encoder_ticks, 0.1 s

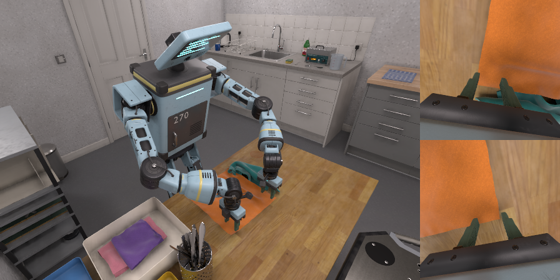R joints 78 25 -88 72 70 -75 -35, 519 -161 797, -1 0 -100, 99 -10 -1, 50. L joints 87 12 -106 60 85 -67 -43, 536 98 796, -1 2 -100, -100 7 1, 46. Torso joints 493. Base. Camera 930 -661 1651, -61 58 -54, 71 70 -4
2932,2330,1043,2864,2850,1200,1650,50,3038,2185,847,2729,3012,1286,1562,46,493,0,0,2048

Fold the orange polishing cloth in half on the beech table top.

2929,2305,1048,2807,2855,1208,1623,47,3023,2162,858,2667,3020,1294,1518,46,493,0,0,2048
